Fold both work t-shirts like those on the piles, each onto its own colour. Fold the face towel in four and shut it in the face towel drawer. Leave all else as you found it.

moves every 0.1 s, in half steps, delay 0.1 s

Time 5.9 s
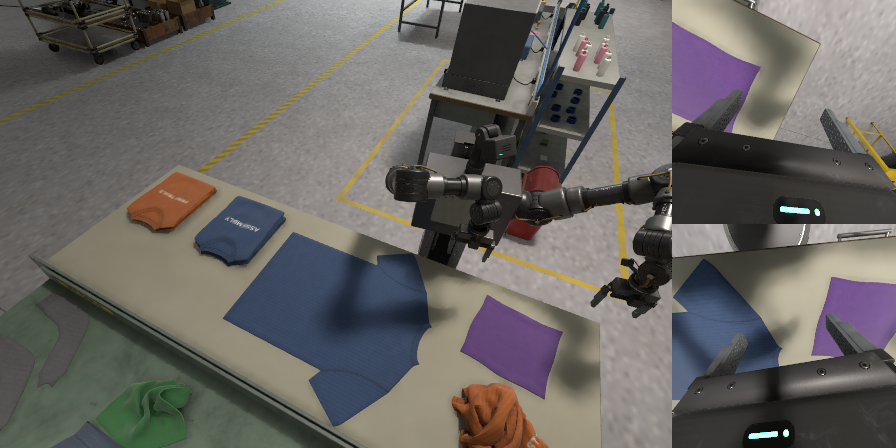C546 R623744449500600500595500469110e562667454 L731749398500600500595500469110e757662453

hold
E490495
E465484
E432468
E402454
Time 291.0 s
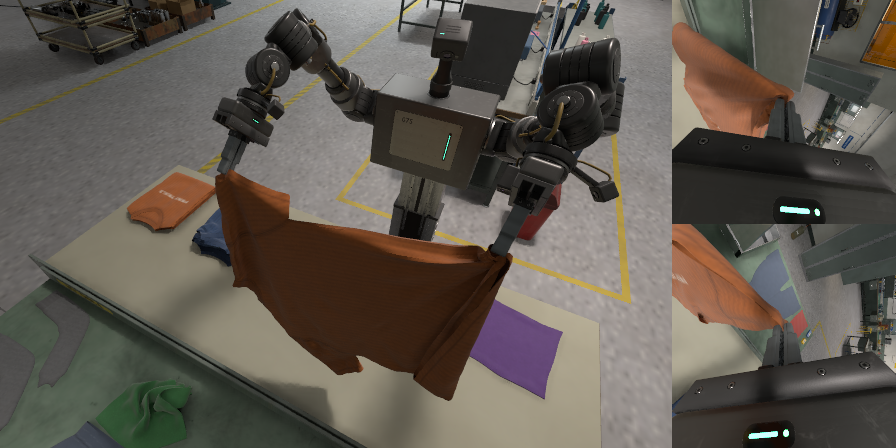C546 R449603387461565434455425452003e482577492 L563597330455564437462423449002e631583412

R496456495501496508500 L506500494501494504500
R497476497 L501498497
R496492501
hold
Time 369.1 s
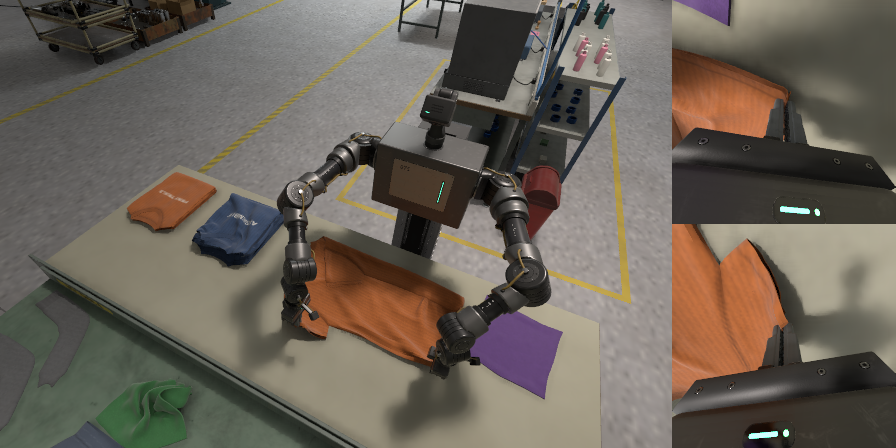C546 R474783406498600496453495412003e470687464 L590789370503598520458520412004e635691384

R517444534493500504500 L503492505489498505500e530484498
R522450538493500504500 L503492505489498505500
R522454543493500504500 L503492505489500505500
R524458546493500504500 L505492509489500505500
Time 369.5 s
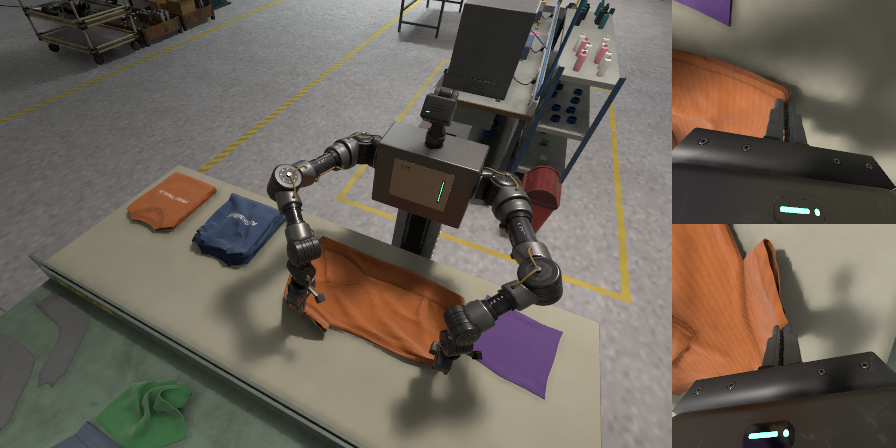C546 R478771415494599489454488412003e462679472 L591787372499599512458510410004e641689384

R523458549495500503500 L505492509489500505500
R524462551495500503500 L505492511489500505500
R524470548495500503500 L505494509491500505500
R522478543 L502494508493500504500
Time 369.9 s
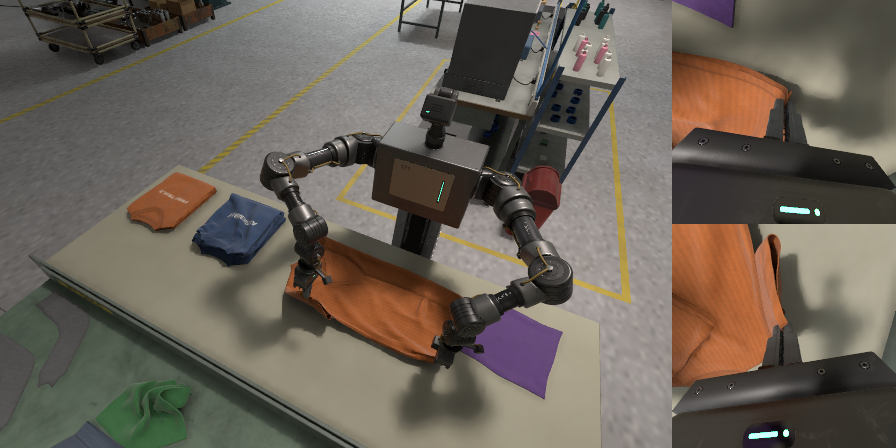C546 R483765423492599485454484413003e457674480 L592786373496600506458503410004e647687384

R517486534 L502496504495500503500
R509492518500500500500 L501498502496500502500
hold
hold
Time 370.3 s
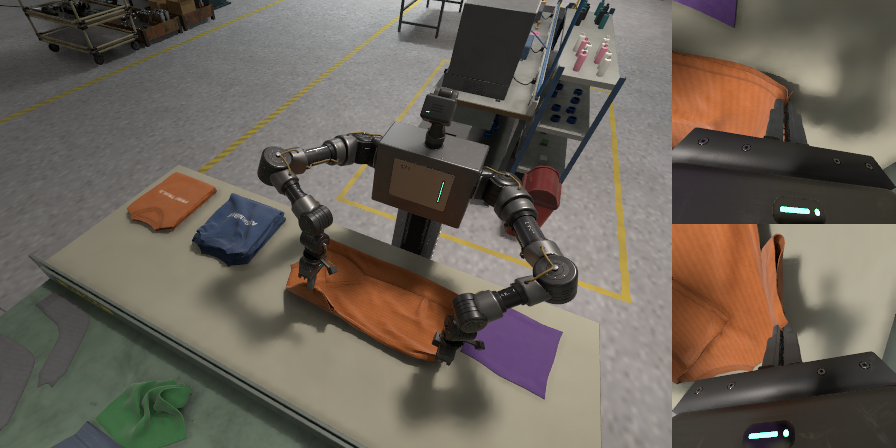C546 R485763428492599485454483413003e456672482 L592785374494600503458500409004e649687384

hold
hold
B498500500
B488500500
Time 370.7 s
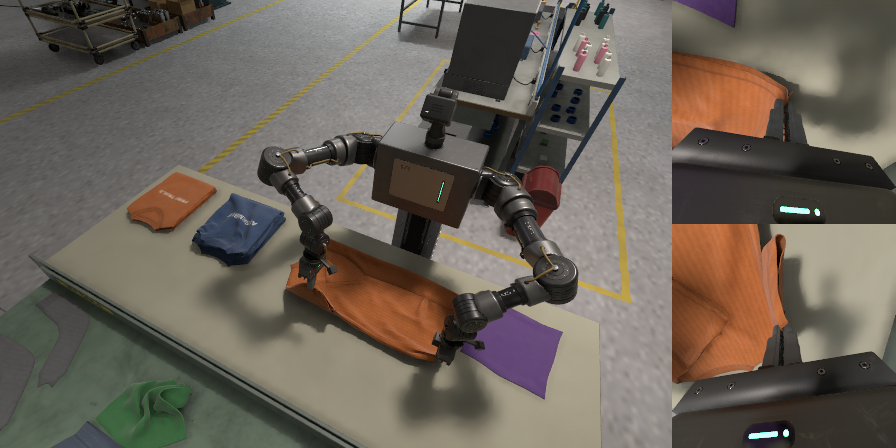C546 R485763428492599485454483413003e456672482 L592786374494600503458500409004e649687384

B473500500
B459500500
R506492512 B453500500
B456500500
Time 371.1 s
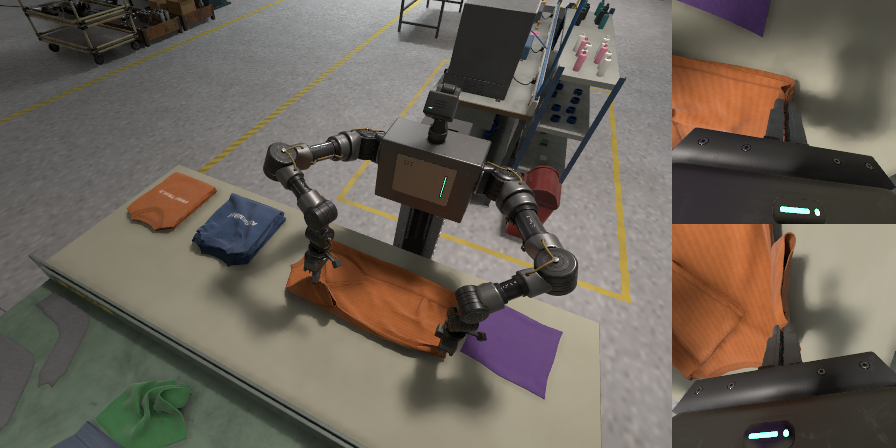C546 R492763441492599485454484413003e463672496 L599786387494600503457501409004e656687397

B466500500
B481500500
hold
hold
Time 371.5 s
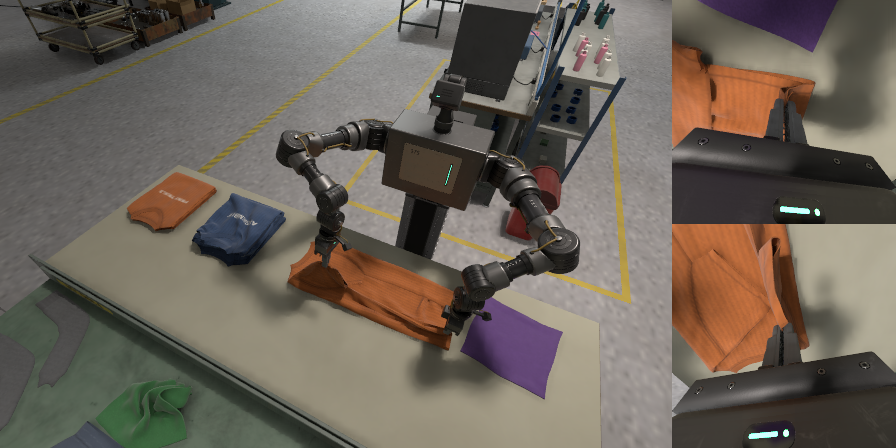C546 R496763450492599485454483413003e467672504 L604785396494600503458500409004e661687406

hold
hold
hold
hold
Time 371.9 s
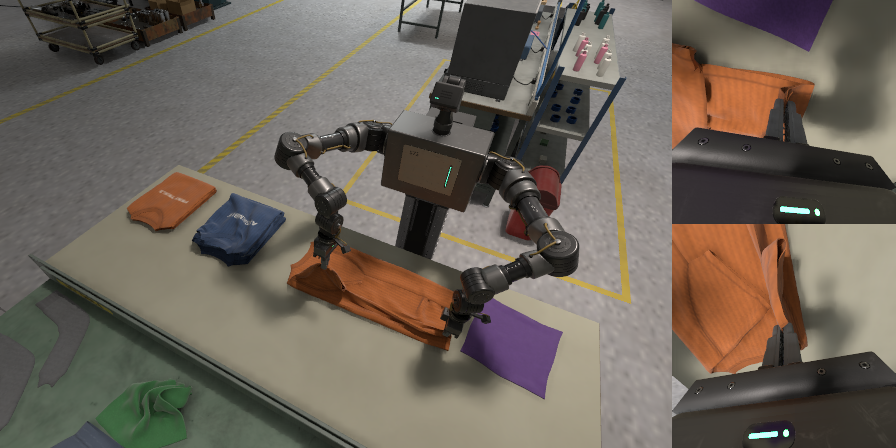C546 R496763450492599485454483413003e467672504 L604785396494600503458500409004e660687406

hold
R505506509496500502500 L500502500495500503500
R514506522491500505500 L503500505488500506500
R523512540488500506500 L505498509480498510500
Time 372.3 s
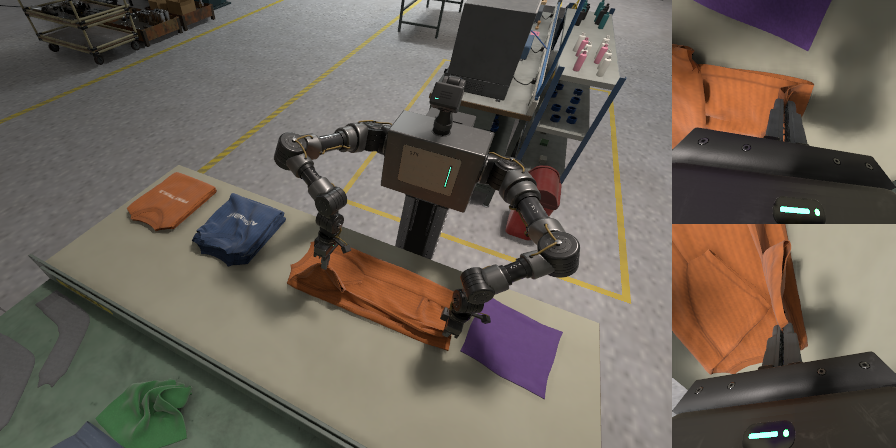C546 R498764452490598481454479414003e466673505 L604786396492600498458494410004e662687406

R527518549483500506500 L505500509475498513500
R528528551483500506500 L503502505475498513500
R527532549486500507500 L500504504477498512500
R524536548488500506500 L501504502479500511500
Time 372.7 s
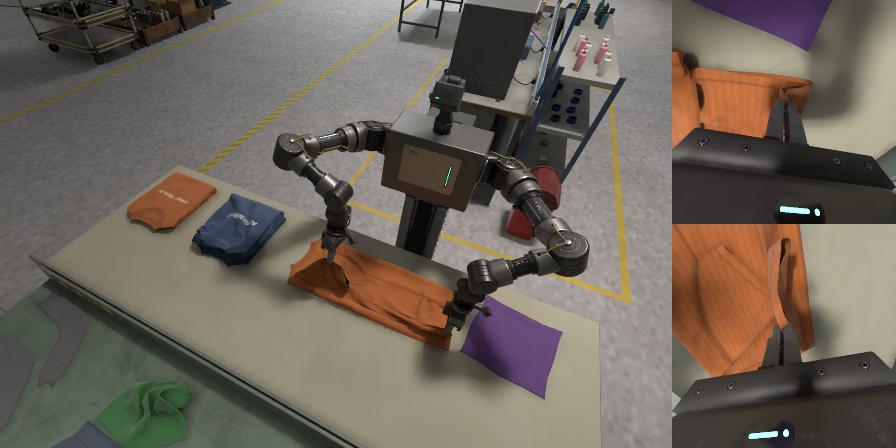C546 R503769461486595472455469416003e465676506 L604786397484597483460478411004e669689406

R523536545489500505500 L502506504480500510500
R518532536493500504500 L501504502486500507500
R513526525495500503500 L498504501491500505500
R505516515
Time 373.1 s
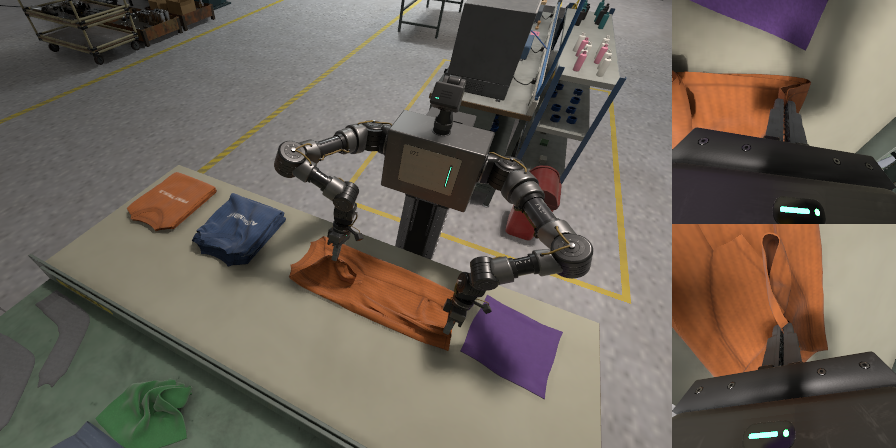C546 R507776469483593466456462418003e466682503 L604787398479594472461466414004e672691407

L500502500498500501500
hold
L503500501
hold
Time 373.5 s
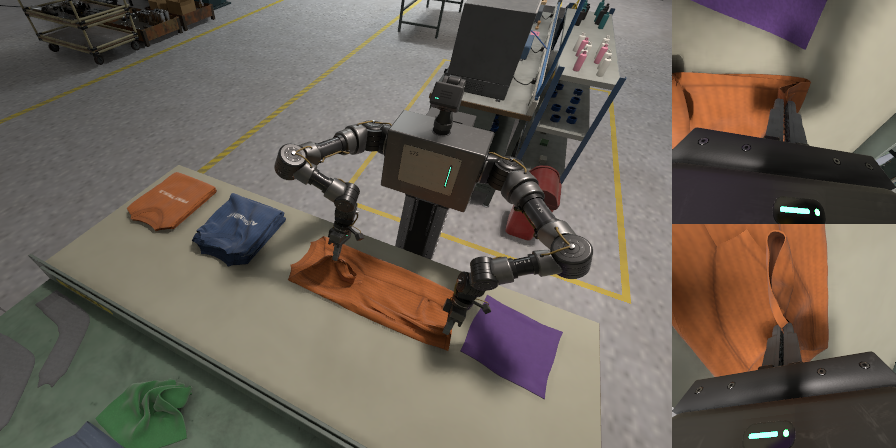C546 R507776470483593466456462418003e466683503 L604787398479594472462466414004e672692407

hold
hold
R500500500
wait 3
R504504507498500501500 L501500502496500502500
R507508514496500500500 L502502504495500503500
R511514521 L505506506489500505500
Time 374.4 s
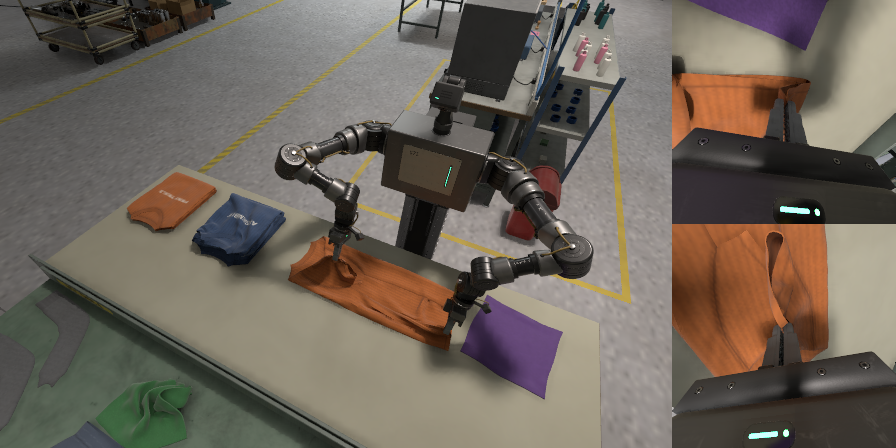C546 R507777470483592466456462418003e466684503 L604787398478593471462464415004e673692407

R514518527493500499500e508514489 L506508508486498507500
R514522531491498500500e508526489 L508510507484498508500
R514524531490498498500e501534493 L506510508484500508500
R513530529490498498500e504540494 L506510508484500508500
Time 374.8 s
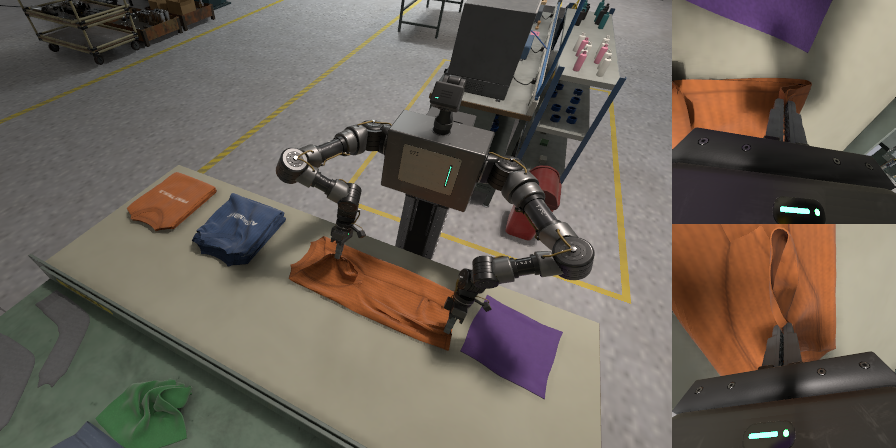C546 R510781476484590460457458420003e467689501 L606789399474588461464454419004e676696408

R511530526490498498500e509532491 L506510508485500510500
R509532522488498499500e510530488 L506514508483500511500
R508532521488500499500e504540495 L508516507484500508500
R507526514490500498500e498540505 L505510506486500507500
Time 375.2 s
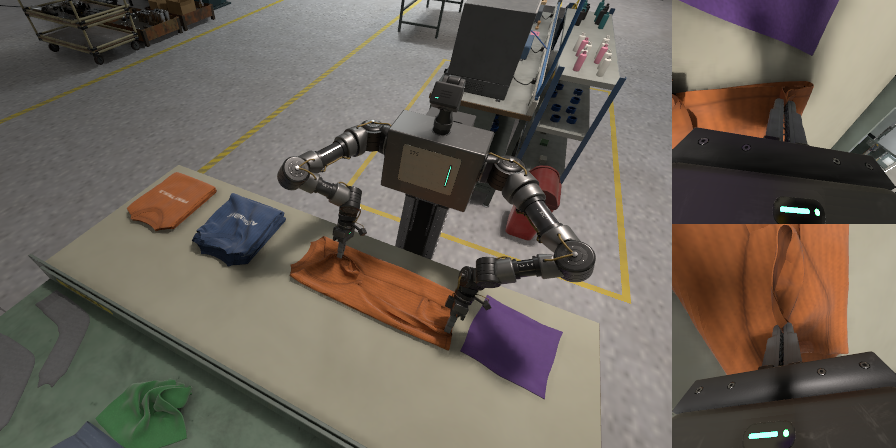C546 R512787481485588454457453423003e469696499 L607791401469582453468444424004e682702410

R504520512493500499500 L503508505489500505500
R501512506
hold
R500500500500500500500
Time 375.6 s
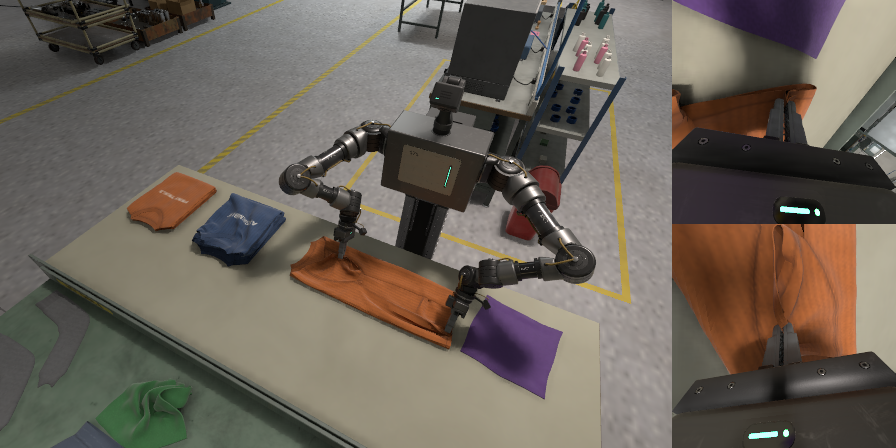C546 R513790482486586451457450425003e469700499 L607793401467578448469439427004e684706411

hold
hold
hold
hold
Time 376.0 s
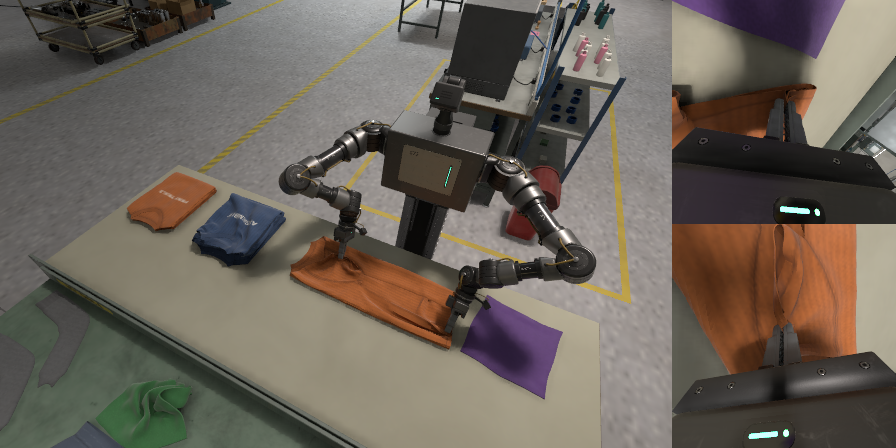C546 R512790483486586451457450425003e468700500 L607793401466578448469439427004e684706411

hold
hold
R500500500502500499515 L501500502500498500505
R500500500502500499512 L501498502500498500511
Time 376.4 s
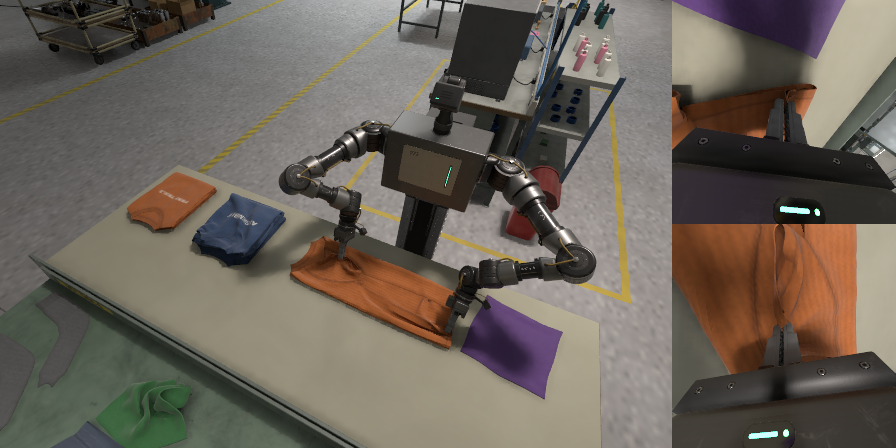C546 R513790482486586451457450425003e468700501 L607793401466578448469439427004e684706411

R500500500502500499500
R501500502504500498505 L501498502500500500507
hold
L501498502
